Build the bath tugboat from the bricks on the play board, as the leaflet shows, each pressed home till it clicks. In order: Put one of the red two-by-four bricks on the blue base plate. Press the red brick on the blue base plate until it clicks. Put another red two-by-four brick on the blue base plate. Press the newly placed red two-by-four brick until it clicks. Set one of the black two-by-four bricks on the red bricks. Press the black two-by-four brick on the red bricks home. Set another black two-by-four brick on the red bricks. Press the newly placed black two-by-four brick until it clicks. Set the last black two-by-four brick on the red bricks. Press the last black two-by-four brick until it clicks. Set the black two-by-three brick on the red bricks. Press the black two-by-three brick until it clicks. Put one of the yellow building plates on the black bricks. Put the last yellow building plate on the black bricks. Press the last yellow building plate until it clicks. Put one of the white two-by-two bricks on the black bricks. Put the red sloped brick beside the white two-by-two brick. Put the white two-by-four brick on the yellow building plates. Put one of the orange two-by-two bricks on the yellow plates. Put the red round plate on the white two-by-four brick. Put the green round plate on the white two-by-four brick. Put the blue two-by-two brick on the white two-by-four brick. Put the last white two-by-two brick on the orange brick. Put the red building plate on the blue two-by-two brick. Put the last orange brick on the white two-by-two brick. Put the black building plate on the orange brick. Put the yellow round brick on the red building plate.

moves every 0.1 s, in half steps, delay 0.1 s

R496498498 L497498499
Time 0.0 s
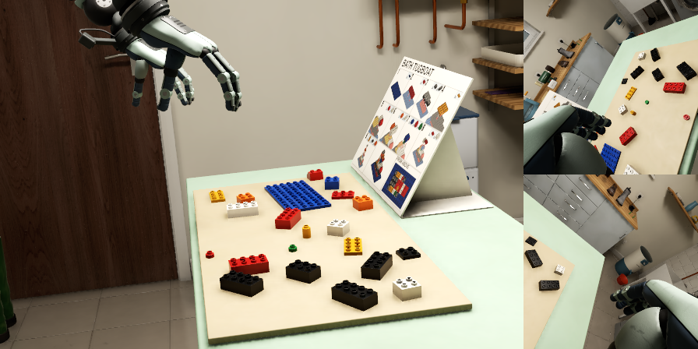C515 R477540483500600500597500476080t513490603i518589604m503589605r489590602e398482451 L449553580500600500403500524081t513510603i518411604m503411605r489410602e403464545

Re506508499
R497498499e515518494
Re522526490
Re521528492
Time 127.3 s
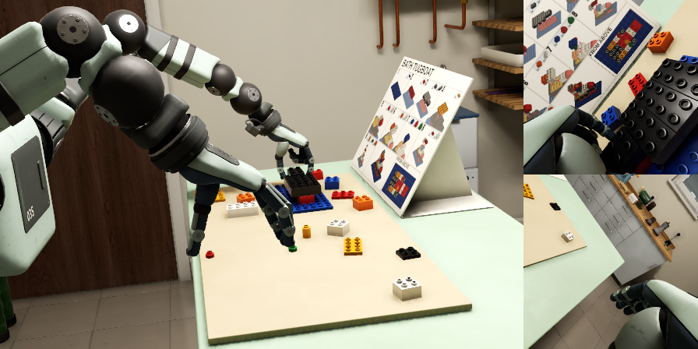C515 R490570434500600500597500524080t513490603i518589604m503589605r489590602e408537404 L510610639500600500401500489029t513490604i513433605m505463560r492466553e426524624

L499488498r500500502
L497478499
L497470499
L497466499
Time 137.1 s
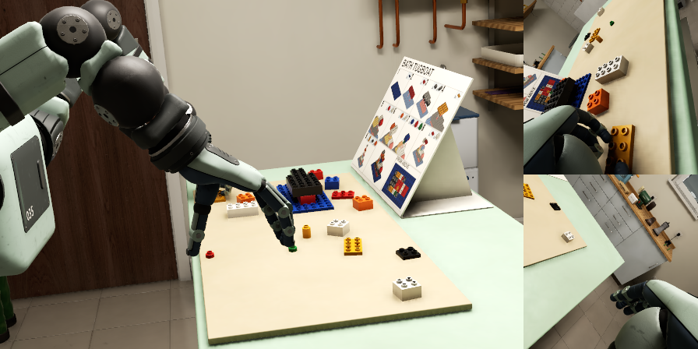C515 R490570434500600500597500524080t513490603i518589604m503589605r489590602e409537404 L465619637500600500419500558016t514481591i514442592m506463561r492466553e413518627

L497498499t501488496i502512495m500500497r500500498
L497488499r500500498
L498476501m500500497r500500498
L498466501r500500498
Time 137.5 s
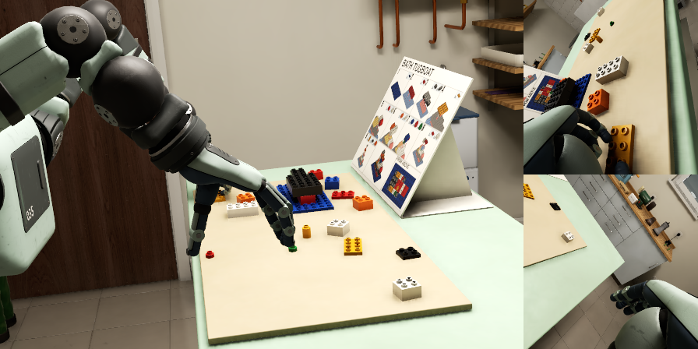C515 R490570434500600500597500524080t513490603i518589604m503589605r489590602e409537404 L465618637500600500419500558016t514481591i514442592m506463558r492466551e413517627

L498462501e494482482
L499474498m500500498r500500498e501488486
Le503496494
L498498501
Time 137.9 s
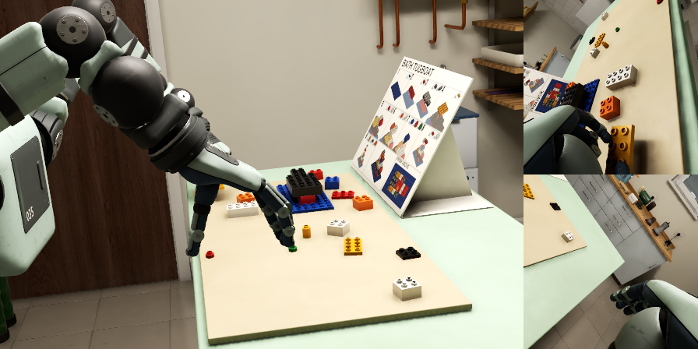C515 R490570434500600500597500524080t513490603i518589604m503589605r489590602e409537404 L465611638500600500419500558016t514481591i514442592m506463556r492466549e412514624

Lm500499498r500499499
L500496500
L509484495
L522470490
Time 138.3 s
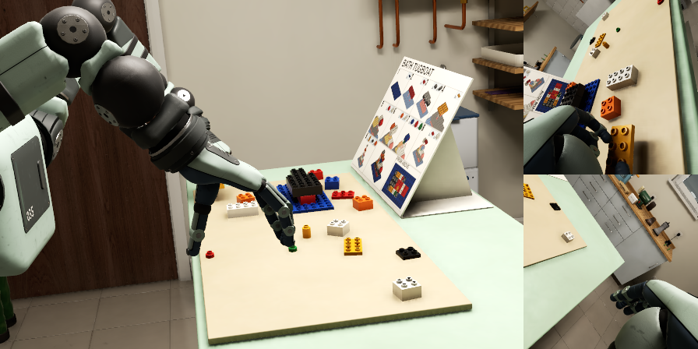C515 R490570434500600500597500524080t513490603i518589604m503589605r489590602e409537404 L465611638500600500419500558017t514481591i514442592m506462553r492465548e412513623

L545466481r499499499
L567470473500502500500
L587478466
L598484462499502498500
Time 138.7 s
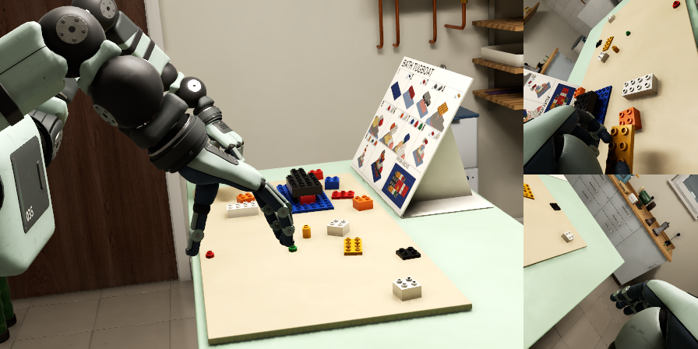C515 R490570434500600500597500524080t513490603i518589604m503589605r489590602e409537404 L477604633499600500419499559017t514481591i514442592m506462553r491464547e417513620

L601486460499502498500
L598486457
L588490461502502499500
L574500469
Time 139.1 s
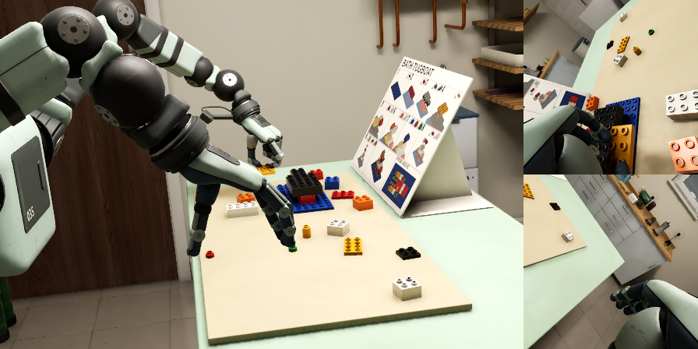C515 R490570434500600500597500524080t513490603i518589604m503589605r489590602e409537404 L496602625499600500420500560017t514481591i514442592m506462553r491464547e425517618

L548512479499502498500
L525520490
L508514498
hold
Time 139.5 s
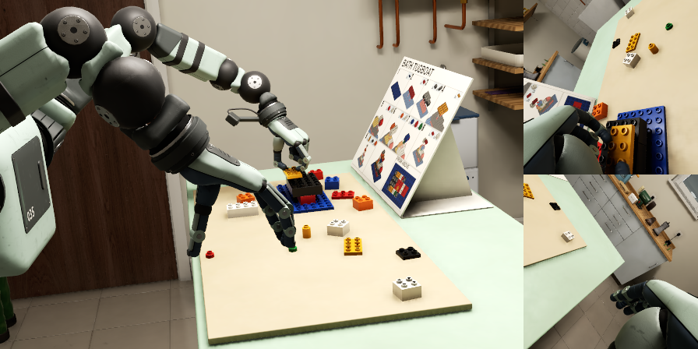C515 R490570434500600500597500524080t513490603i518589604m503589605r489590602e408537404 L508604620500600500421500561017t514481591i514442592m506462553r491464547e433523616

hold
L500504500501502502500
L503510498502504503500
L503510498
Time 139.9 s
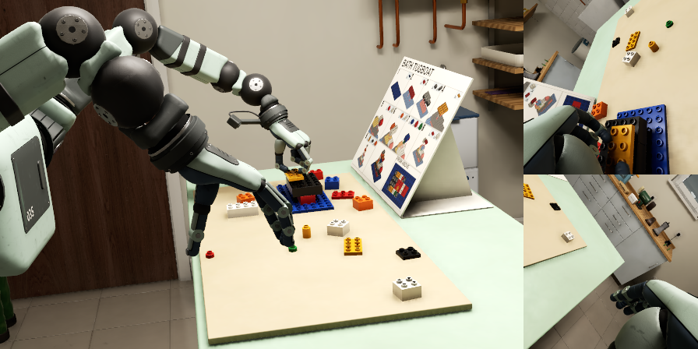C515 R490570434500600500597500524080t513490603i518589604m503589605r489590602e408537404 L508605620499600500421499562017t514481591i514442592m506462553r491464547e434524616

L499506498
hold
hold
hold
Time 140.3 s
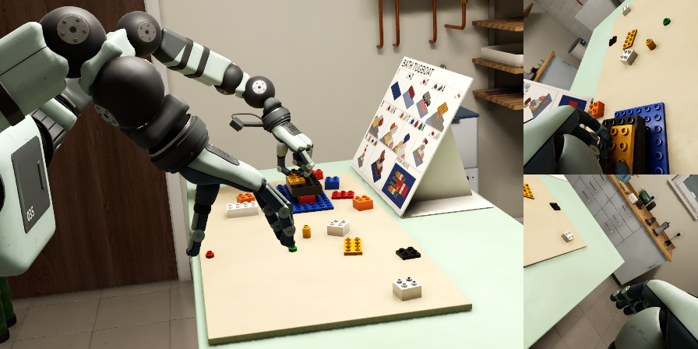C515 R490570434500600500597500524080t513490603i518589604m503589605r489590602e408537404 L509607620498600501422498563017t514481591i514442592m506462553r491464547e435525616

L497508499
L497516499
L497522499
L496528500
L496532500
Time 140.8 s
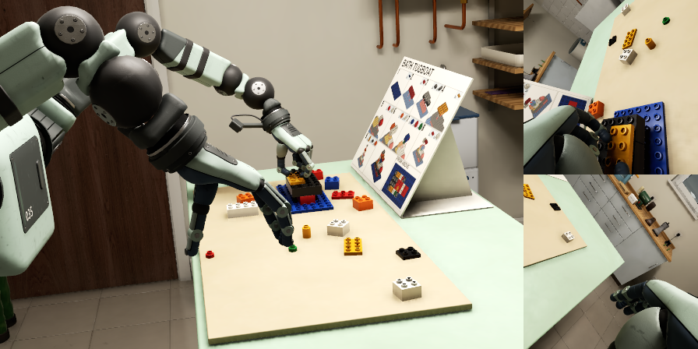C515 R489570434500600500597500524080t513490603i518589604m503589605r489590602e409537404 L509607620499600501422499563017t514481591i514442591m506462553r491464547e435525616

L496536500
hold
L496530500499500503500
hold
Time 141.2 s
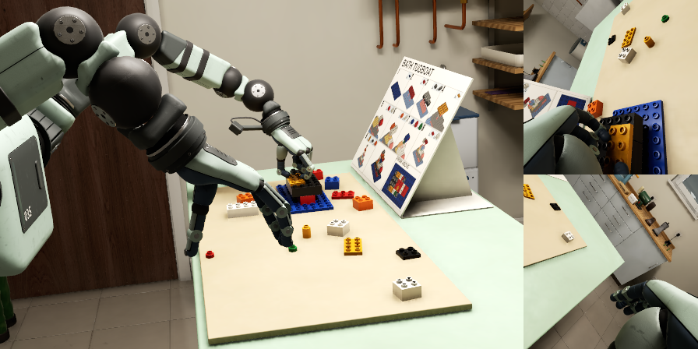C515 R489570434500600500597500524080t513490603i518589604m503589605r489590602e409537404 L509608620500600501422499562017t514482590i514441590m506462553r491464547e436526616

hold
L495516503t500494499i501506499
L495502503t500499500i500500501
L494490501t500501499
L496480498t500501499i500499500
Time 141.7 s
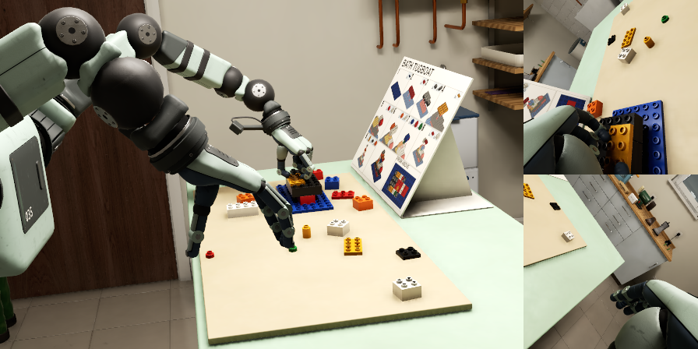C515 R490570434500600500597500524080t513490603i518589604m503589605r489590602e409537404 L509608620499600501422499563017t514482590i514442590m506462553r491464547e435526616

L499470487t500502500i500499500
L505468472500502500500t499503501i499496500m500501503r500501503
L514480448500504500500m500500505r500501504
L522494427500506500500i499497501m500500505r500500505
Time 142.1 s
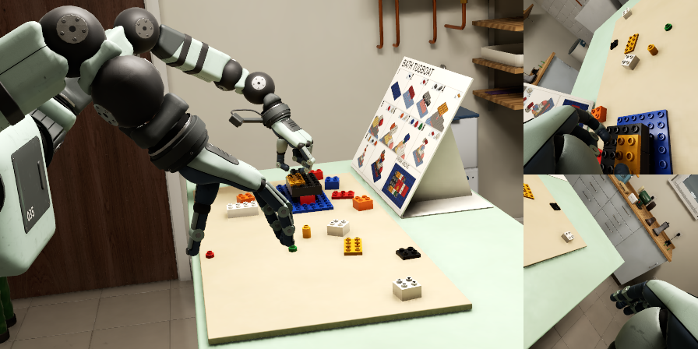C515 R490570434500600500597500524080t513490603i518589604m503589605r489590602e408537404 L510603616499600501423498563021t514484590i514439590m506463554r491465548e435522613

L527504411500508500500m500500505r500501505
L528508405499508498500m500500504
L528510405499508498500i500499500m500501504r501501503
L528510405499508498500
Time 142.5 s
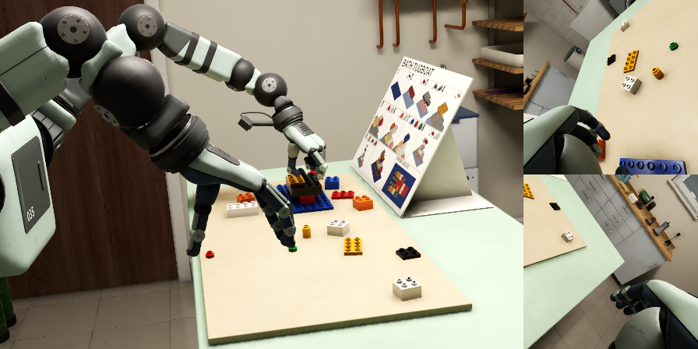C515 R490570434500600500597500524080t513490603i518589604m503589605r489590602e409537404 L515604599499600501426498567023t513485590i513437591m506463560r491466553e439522606

L527508403499508498500
L525510403499508498500r500500501
L524510405499508498500
L524510405499508498500
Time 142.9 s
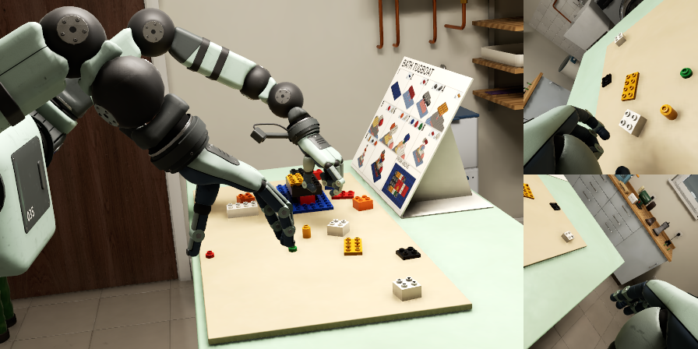C515 R490570434500600500597500524080t513490603i518589604m503589605r489590602e408537404 L522606578499600501430499571023t513485590i513436591m506464562r492466555e445524596

L526512404500508500500
L526512409500508500500
L524516417499508498500
L519520433499506498500
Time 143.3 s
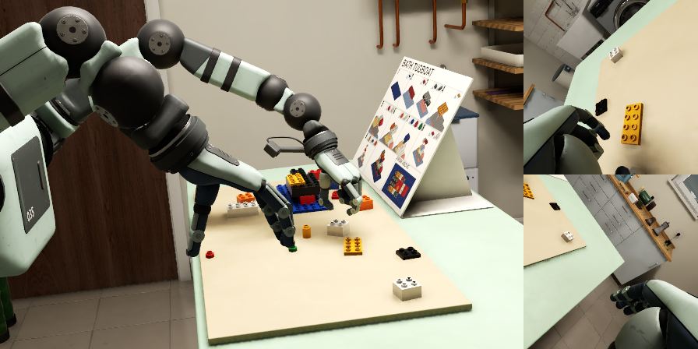C515 R490570434500600500597500524080t513490603i518589604m503589605r489590602e408537404 L528609558499600501434499576023t513485590i513436591m506464562r492466556e451529585

L510524457
L504524479
L500514493
hold
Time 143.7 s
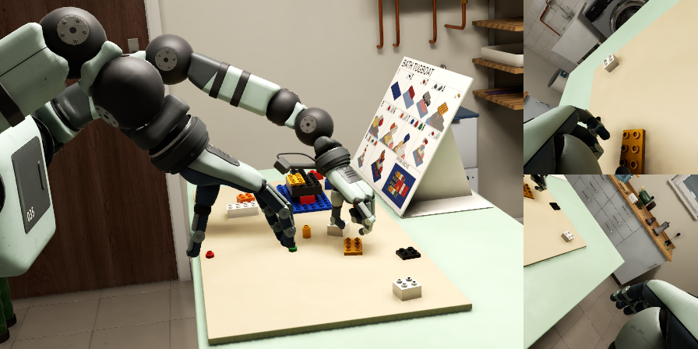C515 R490570434500600500597500524080t513490603i518589604m503589605r489590602e408537404 L531614547500600500436499577023t513485590i513436591m506464562r492466556e454535580

hold
hold
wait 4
L498510504
L497520502
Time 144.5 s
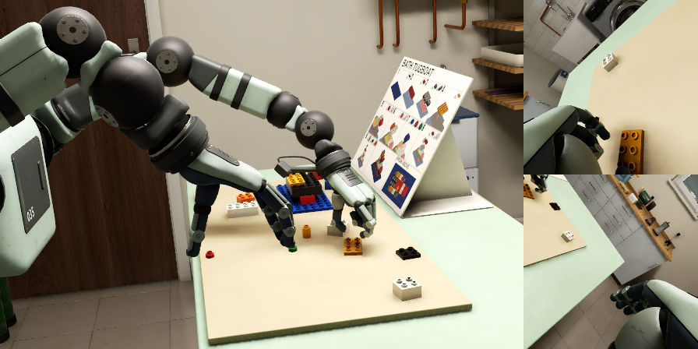C515 R490570434500600500597500524080t513490603i518589604m503589605r489590602e408537404 L531614547500600500436500577023t513485590i513436591m506464562r492466556e455536579

L497522502
L498516501
L498510501
hold
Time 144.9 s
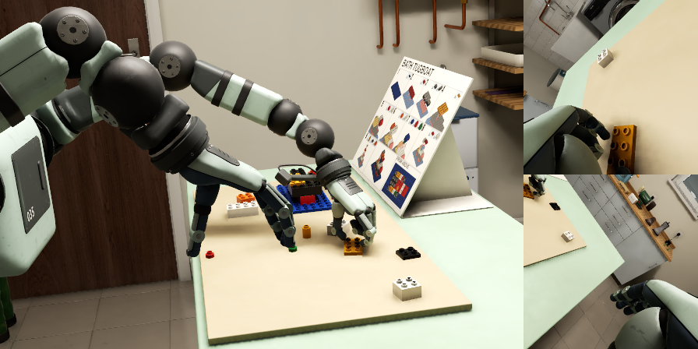C515 R490570434500600500597500524080t513490603i518589604m503589605r489590602e408537404 L531619547500600500436500577023t513485590i513436591m506464562r492466556e456538579

L497498502
L497498502500498500500
hold
hold
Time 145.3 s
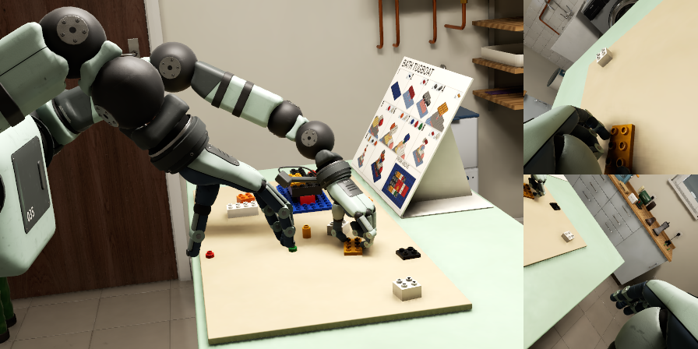C515 R490570434500600500597500524080t513490603i518589604m503589605r489590602e408537404 L531619547500600500436500577023t513485590i513436591m506464562r492466556e456538579

Lt500499500i500502500
Lt501495500i501505500
hold
Li500505500
Lt500498500i500505500
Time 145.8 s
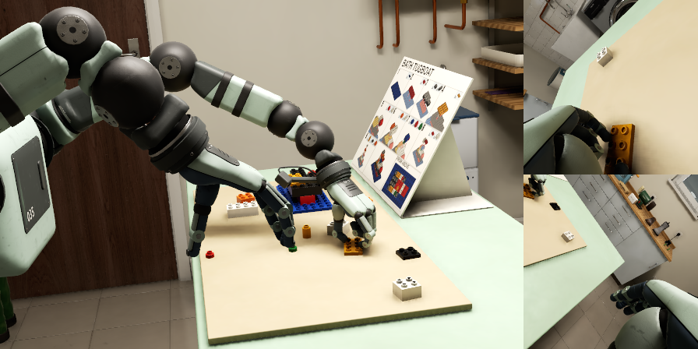C515 R490570434500600500597500524080t513490603i518589604m503589605r489590602e408537404 L531619547500600500436500577017t514481590i514440591m506464562r492466556e456538579

Lt500501500i500501500
Lt500498499i501503499m500500498r500500498
hold
L497498502t500495499i500504499m500500498r500500497
L498490501i500505499m500500498
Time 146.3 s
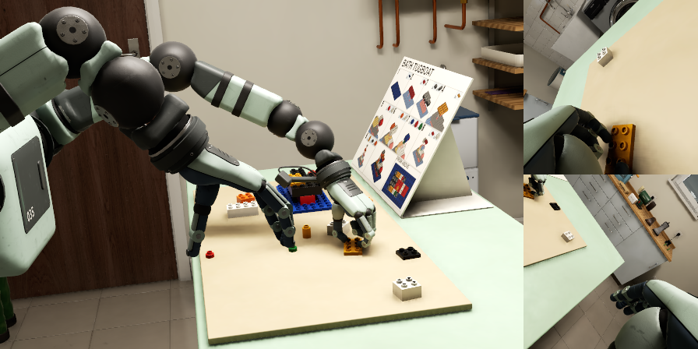C515 R490570434500600500597500524080t513490603i518589604m503589605r489590602e408537404 L531619547500600500436500577016t514481591i514442591m506464560r492466554e456538579

L498478501t500494498i501506498m500500498r500500498
L497464502i501507498m500500498r500499498
L497460502t500493497i501508497m500500498
L497472502
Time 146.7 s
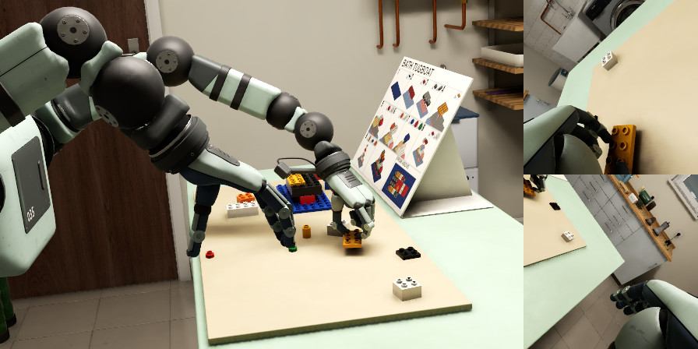C515 R490570434500600500597500524080t513490603i518589604m503589605r489590602e408537404 L531613547500600500436500577016t514481591i514442592m506464558r492465551e454534579

Lt501491497i502510496m500500498r500500498
L499498503
hold
Lt501489496i502511495m500500498r500499498
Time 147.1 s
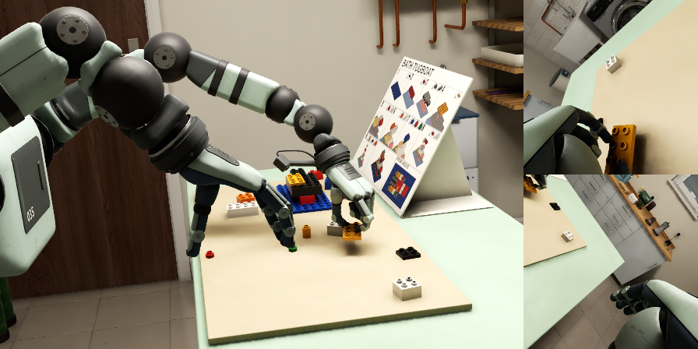C515 R490570434500600500597500524080t513490603i518589604m503589605r489590602e408537404 L531612547500600500436500577016t514481591i514442592m506464556r492465549e454534579

L497496502
L496484509
L496474521i502512495m500499498
L491470544499496498500
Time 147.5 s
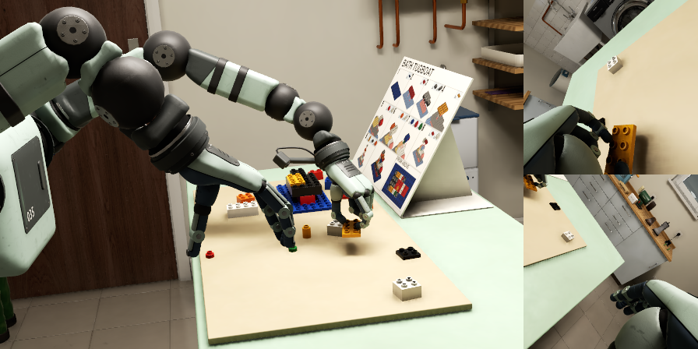C515 R490570434500600500597500524080t513490603i518589604m503589605r489590602e408537404 L531610548500600500436500577016t514481591i515442592m506464555r492464548e453533580

L486474568498494501500
L484480588498492501500
L483488598498492501500
L481488603498492501500
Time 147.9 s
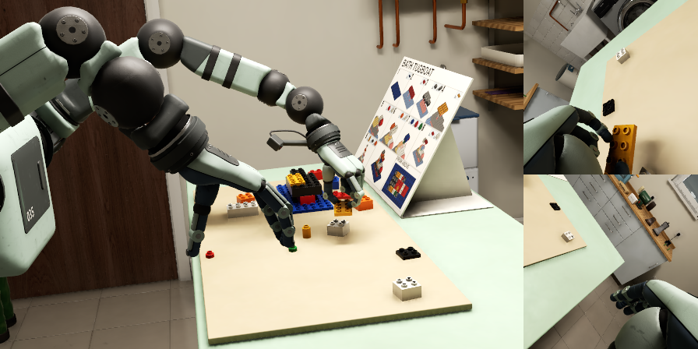C515 R490570434500600500597500524080t513490603i518589604m503589605r489590602e408537404 L528605564500600499432500573016t514481591i515442592m506463553r492464548e450528587

L481488603498492501500
L480488602498492501500
L480488602498490501500
L479490604500490500500
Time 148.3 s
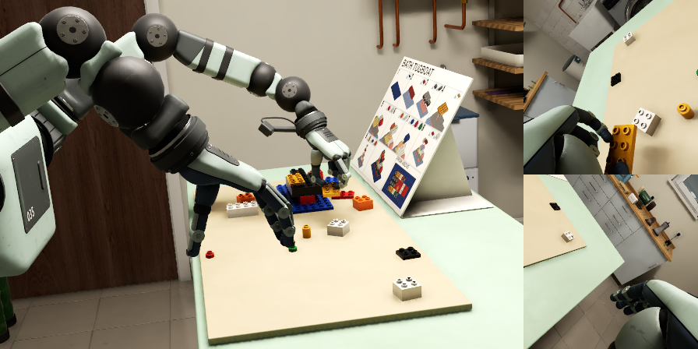C515 R490570434500600500597500524080t513490603i518589604m503589605r489590602e408537404 L525603585499600498428501569016t514481591i515442592m506463553r492464548e446526599

L482492605500492500500
L480494606498492501500
L479494600498492501500
L479498588498492501500
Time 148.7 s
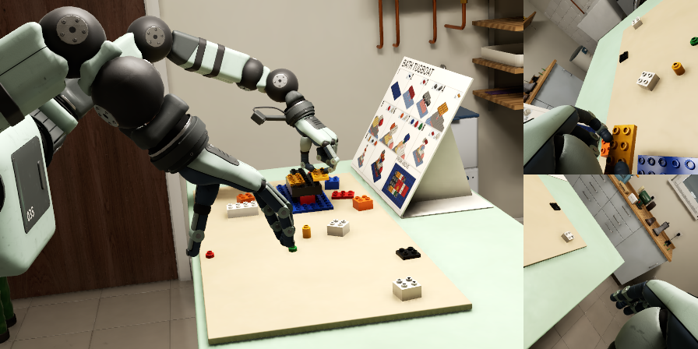C515 R490570434500600500597500524080t513490603i518589604m503589605r489590602e408537404 L520601610499600497423501563016t514481591i515442592m506463553r492464548e440528613

L484506572500492500500
L489518548
L495522524
L499514510
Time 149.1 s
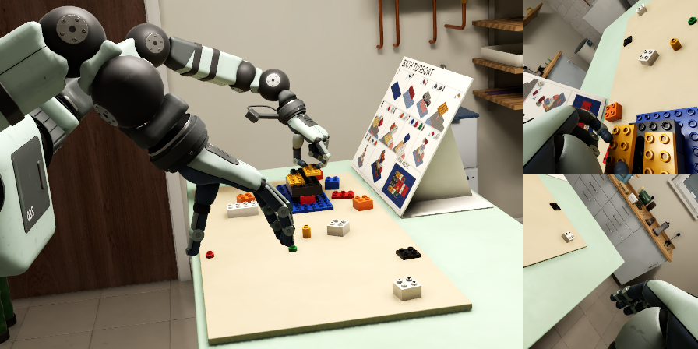C515 R490570434500600500597500524080t513490603i518589604m503589605r489590602e408537404 L518604622499600497421501561016t514481591i515442592m506463553r492464548e439532618

hold
hold
hold
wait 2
L498498497
